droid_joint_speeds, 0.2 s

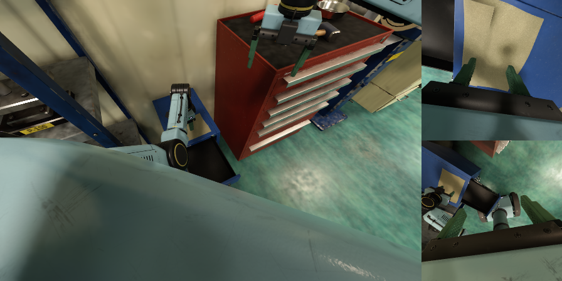R joints 97 10 -86 73 -85 97 -117, 499 -18 1044, 0 0 -100, 0 -100 0, 110. L joints 30 -11 28 67 -22 -90 118, 484 280 672, 0 -1 -100, 67 74 -1, 61. Torso joints 274. Camera 84 21 1289, 48 16 -86, 32 -95 0

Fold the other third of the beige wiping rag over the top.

[0.00, 0.00, 0.00, 0.00, 0.00, 0.00, 0.00, 0.00, 0.01, 0.06, 0.04, -0.35, 0.03, 0.30, 0.06, 0.44, 0.000]
